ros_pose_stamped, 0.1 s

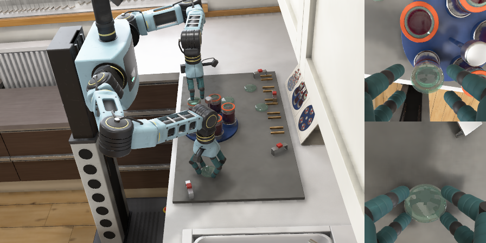R 391 -320 31, 0 0 -100, -93 38 0, 36, tips 19 -26 131, 19 26 131, -19 26 131, -19 -26 131. L 349 -8 145, 0 0 -100, 16 -99 0, 48, tips 19 32 131, 19 -32 131, -19 -33 131, -19 32 131. Base. Camera 456 -1433 1064, -10 80 -59, 99 5 -9
right_pose: {position: {x: 0.3907, y: -0.3202, z: 0.0307}, orientation: {x: -0.559, y: 0.829, z: 0.001, w: 0.001}}
right_gripper: {position: 0.0358}
right_thumb: {thumb_x: 0.0187, thumb_y: -0.0258, thumb_z: 0.1306}
right_index: {index_x: 0.0186, index_y: 0.0262, index_z: 0.1307}
right_middle: {middle_x: -0.0186, middle_y: 0.0263, middle_z: 0.1308}
right_ring: {ring_x: -0.0186, ring_y: -0.0259, ring_z: 0.1309}
left_pose: {position: {x: 0.3491, y: -0.0076, z: 0.1445}, orientation: {x: 0.997, y: 0.081, z: -0.001, w: 0.001}}
left_gripper: {position: 0.0481}
left_thumb: {thumb_x: 0.0186, thumb_y: 0.0322, thumb_z: 0.1313}
left_index: {index_x: 0.0186, index_y: -0.0320, index_z: 0.1312}
left_middle: {middle_x: -0.0186, middle_y: -0.0326, middle_z: 0.1309}
left_ring: {ring_x: -0.0186, ring_y: 0.0319, ring_z: 0.1311}
base: {forward: 0.0000, left: 0.0000, turn_left: 0.000}

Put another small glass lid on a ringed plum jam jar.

right_pose: {position: {x: 0.3858, y: -0.3000, z: 0.0559}, orientation: {x: -0.559, y: 0.829, z: 0.000, w: 0.000}}
right_gripper: {position: 0.0208}
right_thumb: {thumb_x: 0.0186, thumb_y: -0.0218, thumb_z: 0.1295}
right_index: {index_x: 0.0186, index_y: 0.0199, index_z: 0.1293}
right_middle: {middle_x: -0.0186, middle_y: 0.0191, middle_z: 0.1292}
right_ring: {ring_x: -0.0186, ring_y: -0.0198, ring_z: 0.1295}
left_pose: {position: {x: 0.3911, y: 0.0173, z: 0.1571}, orientation: {x: 0.992, y: 0.129, z: -0.001, w: 0.000}}
left_gripper: {position: 0.0488}
left_thumb: {thumb_x: 0.0186, thumb_y: 0.0324, thumb_z: 0.1313}
left_index: {index_x: 0.0186, index_y: -0.0323, index_z: 0.1312}
left_middle: {middle_x: -0.0186, middle_y: -0.0325, middle_z: 0.1309}
left_ring: {ring_x: -0.0186, ring_y: 0.0327, ring_z: 0.1311}
base: {forward: 0.0000, left: 0.0001, turn_left: 0.000}
